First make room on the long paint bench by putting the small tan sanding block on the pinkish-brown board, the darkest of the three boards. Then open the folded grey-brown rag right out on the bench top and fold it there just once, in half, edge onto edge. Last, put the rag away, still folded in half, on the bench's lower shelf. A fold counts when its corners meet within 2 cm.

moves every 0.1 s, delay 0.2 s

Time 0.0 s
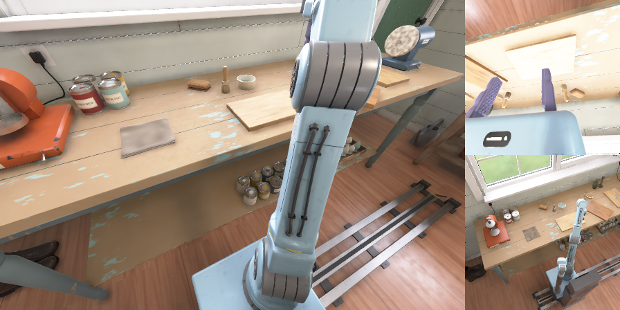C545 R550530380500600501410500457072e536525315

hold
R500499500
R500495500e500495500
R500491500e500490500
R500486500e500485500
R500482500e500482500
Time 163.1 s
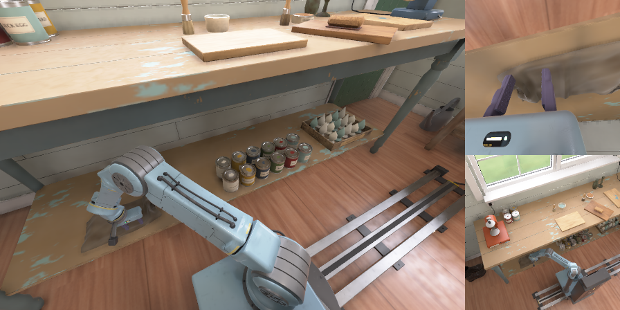C545 R387687324500600500410500457047e443578313

R504486447
R505487449
R505487454
R504489460
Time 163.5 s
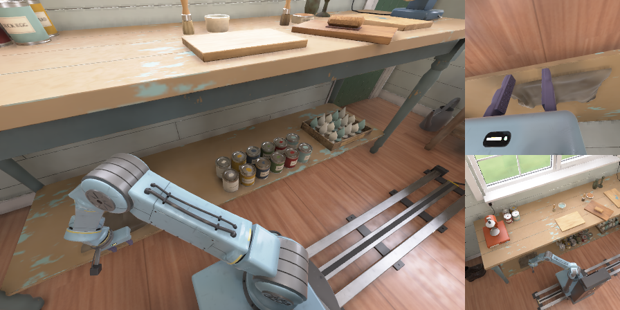C545 R388683304499600500410500457047e443572302

R503492469
R502495480
R501497491
hold
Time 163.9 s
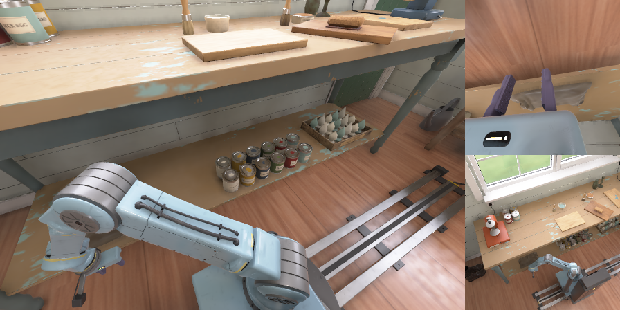C545 R389678286500600500410500457047e443566291

R500500500
hold
R499500497
R495496487
R490492475
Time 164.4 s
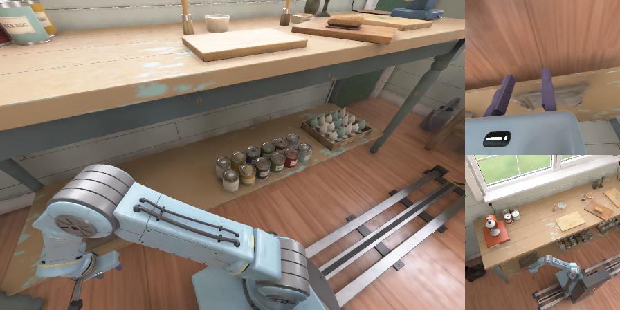C545 R390677284500600500410500457047e443565289

R486488463
R483487456
R481485451
R482485453e495507474
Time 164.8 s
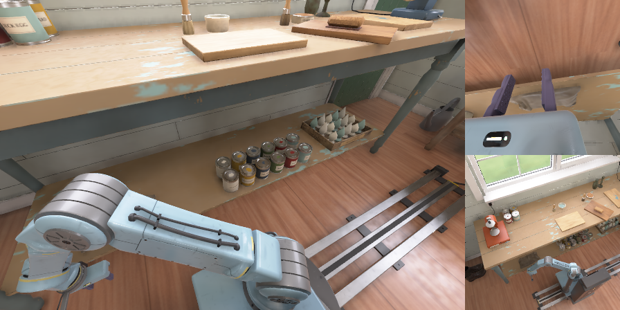C545 R386674274500600500410500457047e443565283

R483486456
R485488461
R489491470
R492494481
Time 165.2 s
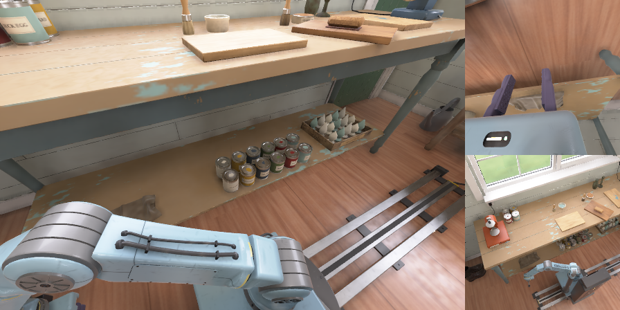C545 R377667251500600500410500457047e441569269

R496497492
hold
hold
hold
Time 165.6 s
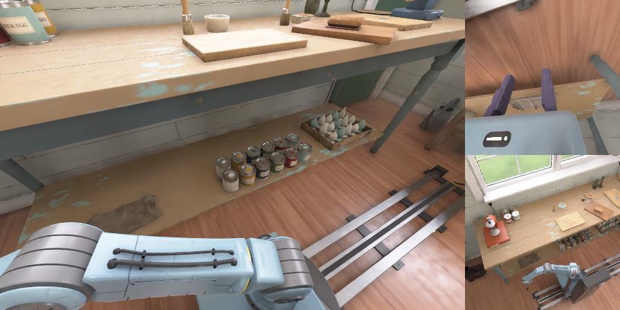C545 R375665244500600500410500457047e440570266

B500503500
B500512500
B500525500
B500537500
B500547500
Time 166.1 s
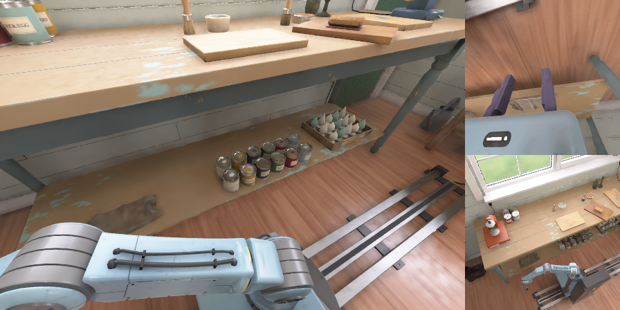C545 R375665244500600500410499457047e440570266

B500554500
B500560500
B500563500
B500562500
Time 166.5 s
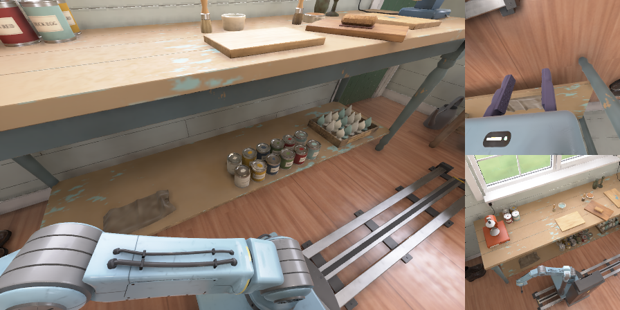C545 R375665244500600500410499457047e437570264

B500559500
B500554500
B500547500
R500500500 B500538500
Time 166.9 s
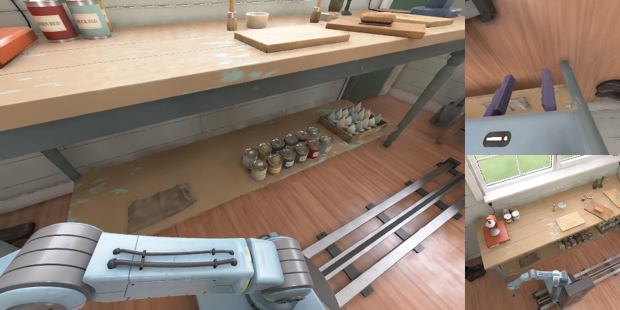C545 R375665245500600500410500457047e438570265

B500527500
B500514500
hold
hold
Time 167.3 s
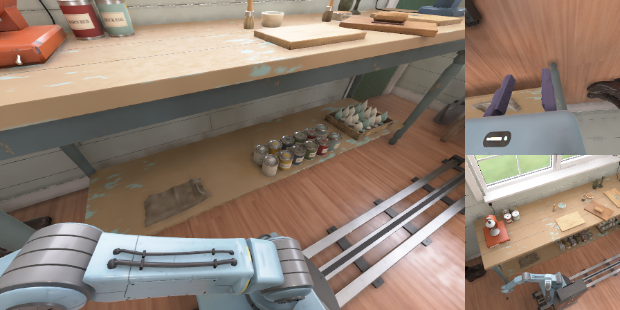C545 R375665245500600500410500457047e440570266

hold
hold
hold
B500497500
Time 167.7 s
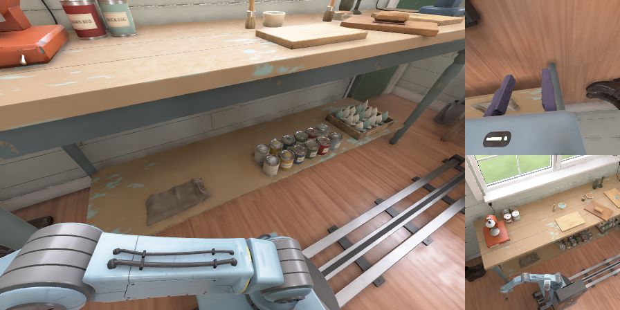C545 R375665244500600500410500457047e440570266

B500486500
B500470500
B500457500
B500451500
B500453500
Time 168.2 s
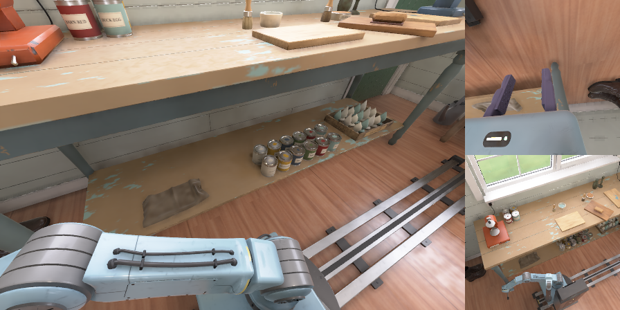C545 R375665244500600500410500457047e443570267

B500462501
B500477501
hold
hold
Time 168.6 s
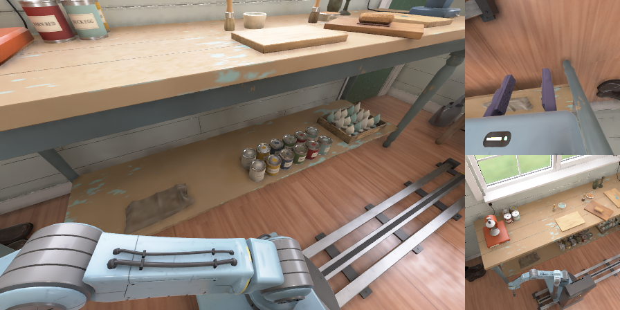C545 R375665244500600500410499457047e440570266

hold
hold
hold
hold
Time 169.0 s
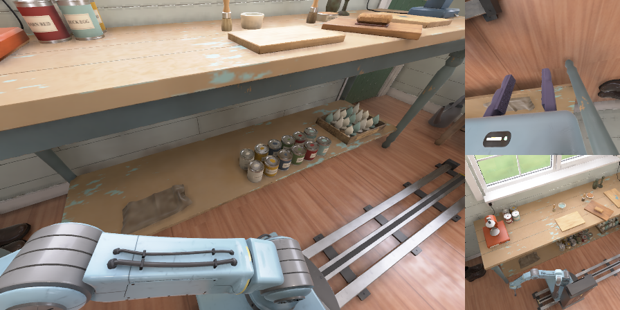C545 R375665244500600500410499457047e440570266

R502504511500496500500
R503508524500492500500
R504511537500489500500
R506513543500487500500
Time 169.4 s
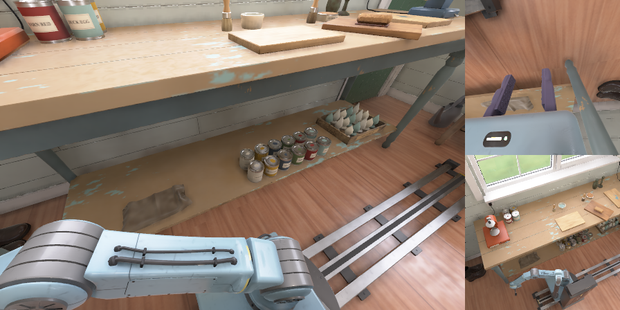C545 R375667249500600500412500452047e440570269

R507515548500486500500
R507516547500485500500
R506516548500485500500
R506516548500485500500
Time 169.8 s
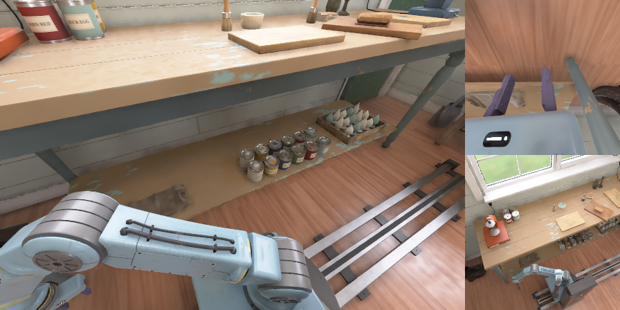C545 R378672266500600500422500437047e440570279

R507516549500485500500
R506515549500484500500
R505512548500485500500
R504512549500485500500
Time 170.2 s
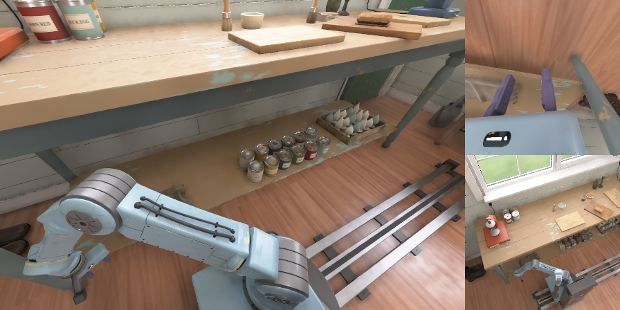C545 R380679287500600500439500421047e440573294

R503510544500484500500
R502509542500483500500
R501507541500482500500
R500506542500482500500
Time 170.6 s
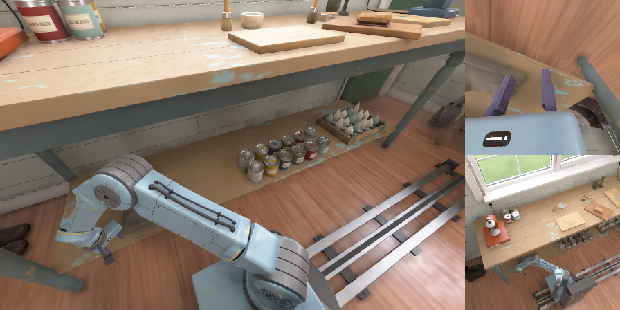C545 R382684308500600500459500409047e442577308

R500506542500482500500
R500505541500483500500
R500505541500483500500
R500504542500482500500
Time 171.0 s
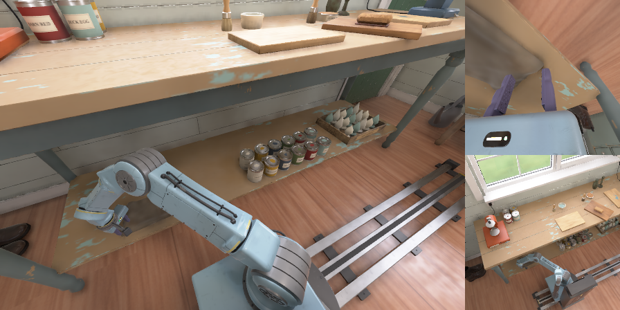C545 R382687328500600500488500401047e445585323

R501504542500482500500
R502503543500483501497
R502502542500483501500
R502501543500483500496
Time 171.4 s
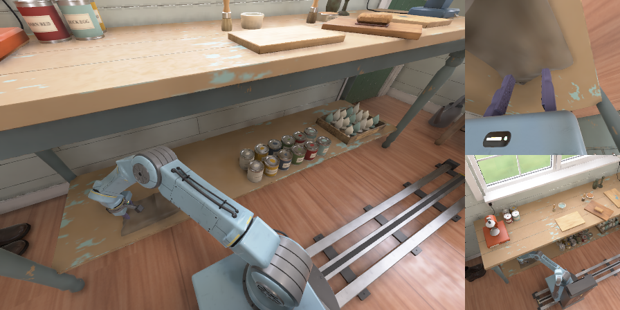C545 R382688346500600500515500401047e449592333

R502500539500485500500
R502500534500487500500
R502500526500490500500
R501501517500493500500
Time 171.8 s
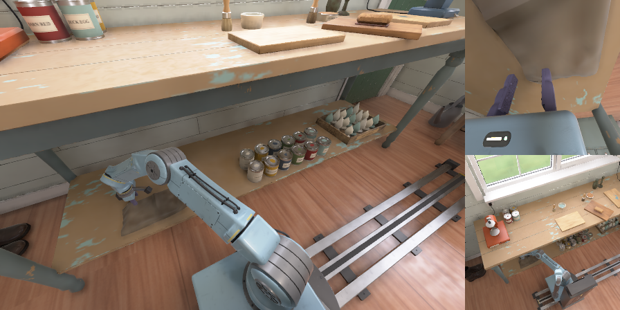C545 R383688361500600500535500406043e451598339

R500500508
R500500503
hold
hold
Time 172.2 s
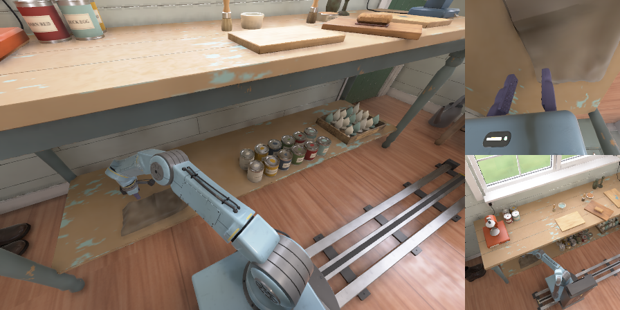C545 R384688368500600500543500410043e452602341

R500510503499500500500
R499520507498500499500
R499524506498500499500
R499519504
R500516502
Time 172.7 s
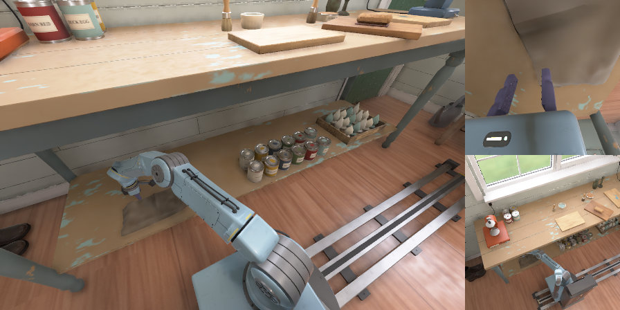C545 R383693369501600498543498410043e451607341

R500514501
R500508500
hold
hold
